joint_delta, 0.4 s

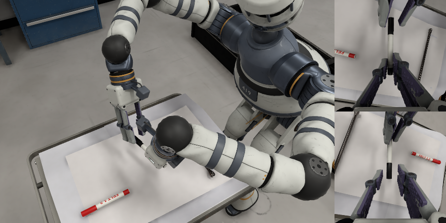R joints 146 18 64 78 -44 -60 119, 506 11 886, 8 44 -90, 94 26 21, 33. L joints 122 36 102 82 111 90 -24, 487 111 874, -5 -40 -91, -95 -26 16, 12. Torso joints 354. Camera 673 486 1512, -33 -59 -74, -87 50 -1

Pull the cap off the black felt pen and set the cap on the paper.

R479498508513474519518500 L499500499502498497502498 T501
